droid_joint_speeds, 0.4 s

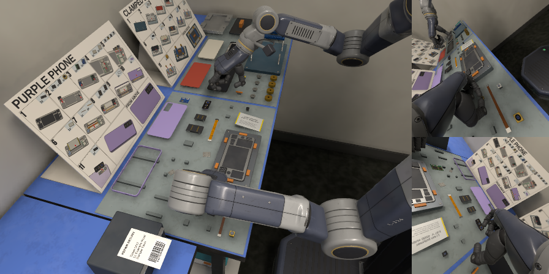R joints 57 44 -66 91 53 -71 -18, 531 -227 68, 0 0 -100, 84 55 0, 26, tips 16 18 106, 17 75 107, 6 44 75, -10 40 66, -21 39 60. L joints 1 25 11 80 33 -108 -91, 459 157 5, 1 0 -100, -1 100 0, 0, tips 18 -35 107, 19 -54 108, 6 -43 68, -10 -40 60, -21 -40 55. Torso joints 580. Base. Camera 346 537 636, 23 -67 -71, -95 -30 -3

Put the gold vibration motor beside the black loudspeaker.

[0.00, 0.00, 0.00, 0.00, 0.00, 0.00, 0.00, 0.73, 0.000, 0.000, 0.000, 0.000, 0.000, 0.000, 0.000, 0.000, 0.000, 0.000, 0.000, 0.000, 0.000, 0.000, 0.000, 0.00, 0.01, 0.00, 0.01, 0.00, -0.01, 0.01, 1.00, 0.000, 0.000, 0.000, 0.000, 0.000, 0.000, 0.003, 0.000, -0.005, 0.000, -0.002, -0.002, -0.001, -0.003, -0.003, 0.000, 0.000, 0.000, 0.000]
